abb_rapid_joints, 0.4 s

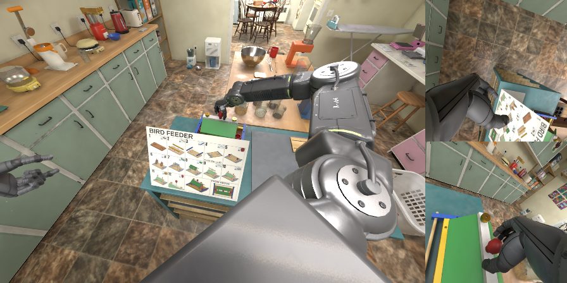R joints 99 68 -125 91 68 -32 40, 560 -408 180, -2 0 -100, 100 -2 -2, 49, tips 13 9 104, 18 70 105, 3 70 105, -11 70 102, -24 72 91. L joints 119 65 -119 108 117 -59 135, 504 201 355, 22 -89 -40, 2 -41 91, 25, tips 13 -13 105, 13 -66 106, 6 -37 62, -8 -34 56, -18 -33 50. Torso joints 883. Base. Head -35 52. Camera 115 -44 686, 50 -35 -79, -57 -82 0
T_ROB_R: MoveAbsJ [99.3,67.7,-125.2,90.9,68.2,-32.2,40.0], vmax, fine, tool0;
T_ROB_R: g_MoveTo 48.7;
T_ROB_R: Set_thumb [12.5,8.7,104.3];
T_ROB_R: Set_index [18.0,69.9,105.5];
T_ROB_R: Set_middle [3.1,70.1,105.0];
T_ROB_R: Set_ring [-10.7,69.9,101.8];
T_ROB_R: Set_little [-23.5,71.5,91.5];
T_ROB_L: MoveAbsJ [118.6,65.3,-119.4,108.3,117.4,-58.6,134.5], vmax, fine, tool0;
T_ROB_L: g_MoveTo 25.3;
T_ROB_L: Set_thumb [12.9,-13.1,104.5];
T_ROB_L: Set_index [12.9,-65.5,105.7];
T_ROB_L: Set_middle [5.5,-36.5,62.4];
T_ROB_L: Set_ring [-8.4,-33.8,55.7];
T_ROB_L: Set_little [-17.6,-33.3,49.9];
Set_torso [882.7];
Set_base [0.0,0.0,0.0];
Set_head [-35.0,51.9];

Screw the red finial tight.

T_ROB_R: MoveAbsJ [83.4,66.7,-103.9,73.4,122.1,-41.4,-49.3], vmax, fine, tool0;
T_ROB_R: g_MoveTo 48.6;
T_ROB_R: Set_index [18.0,69.4,105.5];
T_ROB_R: Set_ring [-10.6,69.7,102.5];
T_ROB_R: Set_little [-23.7,70.8,91.8];
T_ROB_L: MoveAbsJ [119.1,65.2,-119.7,108.3,117.6,-58.7,134.5], vmax, fine, tool0;
T_ROB_L: g_MoveTo 25.4;
T_ROB_L: Set_thumb [13.0,-13.0,104.5];
T_ROB_L: Set_index [12.9,-65.6,105.7];
T_ROB_L: Set_middle [5.5,-36.5,62.5];
T_ROB_L: Set_ring [-8.4,-33.8,55.0];
T_ROB_L: Set_little [-17.5,-33.2,49.9];
Set_torso [880.9];
Set_base [-0.1,-0.2,0.0];
Set_head [-34.9,51.9];
